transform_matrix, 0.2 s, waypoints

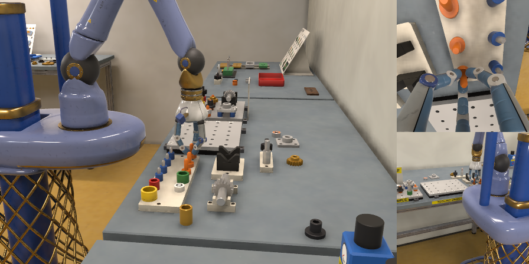R 395 -45 33, 0 0 -100, -77 64 0, 10, tips 0 -11 146, 12 7 148, -13 7 148. Base. Camera 578 -1182 446, -14 94 -30, 99 14 -1
matrix: -0.644 -0.765 -0.002 0.395 -0.765 0.644 -0.001 -0.045 0.003 0.001 -1.000 0.033; gripper: 0.010; thumb: 0.000 -0.011 0.146; index: 0.012 0.007 0.148; middle: -0.013 0.007 0.148
base: 0.000 0.000 0.000

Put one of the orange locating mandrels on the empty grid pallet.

matrix: -0.644 -0.765 -0.001 0.397 -0.765 0.644 -0.002 -0.045 0.002 0.000 -1.000 0.039; gripper: 0.000; thumb: 0.000 0.004 0.138; index: -0.010 -0.006 0.133; middle: 0.009 -0.005 0.133
